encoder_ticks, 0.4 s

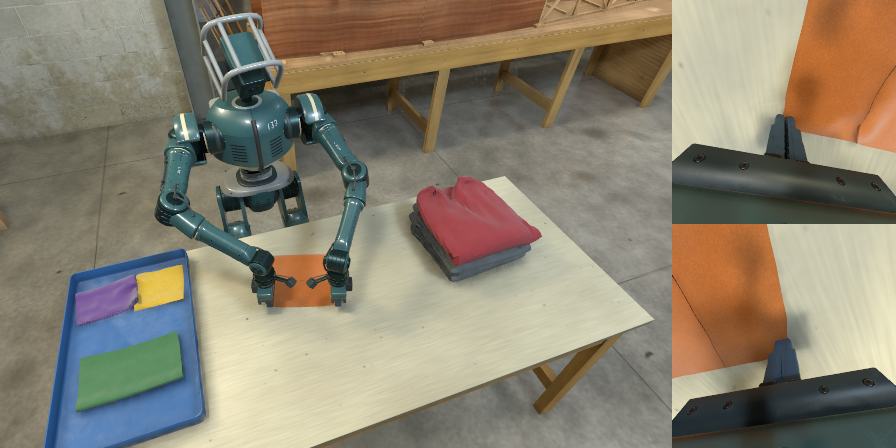R joints 87 16 -116 71 -83 64 -19, 523 -85 814, -1 1 -100, 96 -29 -1, 0. L joints 80 12 -105 47 -86 72 -72, 594 129 814, 0 1 -100, -96 29 1, 2. Torso joints 402. Base. Camera 1325 -137 1938, -67 24 -70, 33 94 0
3035,2225,732,2851,1106,2776,1826,0,2956,2184,858,2577,1070,2862,1233,2,402,0,0,2048

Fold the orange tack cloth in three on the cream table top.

3036,2224,735,2848,1115,2785,1825,43,2956,2175,861,2556,1082,2884,1216,43,402,0,0,2048
